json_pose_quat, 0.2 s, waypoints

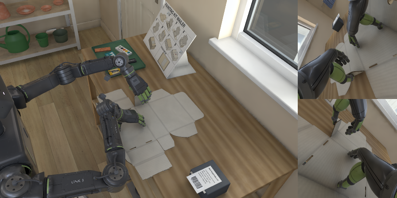R 534 8 816, 3 0 -100, 100 2 3, 96, tips 15 -10 122, 21 106 124, 4 106 126, -12 107 122, -28 104 102. L 638 107 866, 26 1 -97, -14 99 -3, 43, tips 15 -15 125, 21 -73 125, 4 -73 125, -12 -73 122, -27 -75 109. Base. Camera 215 -768 1843, 34 62 -71, 89 -46 2
{"right": {"position": [0.534, 0.008, 0.816], "rotation": [0.010, 0.700, 0.714, 0.012], "gripper": 0.096, "thumb": [0.015, -0.010, 0.122], "index": [0.021, 0.106, 0.124], "middle": [0.004, 0.106, 0.126], "ring": [-0.012, 0.107, 0.122], "little": [-0.028, 0.104, 0.102]}, "left": {"position": [0.638, 0.107, 0.866], "rotation": [0.132, -0.072, 0.989, -0.006], "gripper": 0.043, "thumb": [0.015, -0.015, 0.125], "index": [0.021, -0.073, 0.125], "middle": [0.004, -0.073, 0.125], "ring": [-0.012, -0.073, 0.122], "little": [-0.027, -0.075, 0.109]}, "base": [0.000, 0.000, 0.000]}

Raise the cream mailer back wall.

{"right": {"position": [0.534, 0.007, 0.801], "rotation": [-0.001, 0.699, 0.715, 0.000], "thumb": [0.016, -0.008, 0.123], "middle": [0.005, 0.112, 0.125], "ring": [-0.013, 0.107, 0.122]}, "left": {"position": [0.638, 0.115, 0.863], "rotation": [0.131, -0.072, 0.989, -0.007], "gripper": 0.039, "thumb": [0.015, -0.016, 0.125], "index": [0.021, -0.069, 0.125], "middle": [0.004, -0.069, 0.125], "ring": [-0.012, -0.068, 0.122], "little": [-0.027, -0.070, 0.109]}}
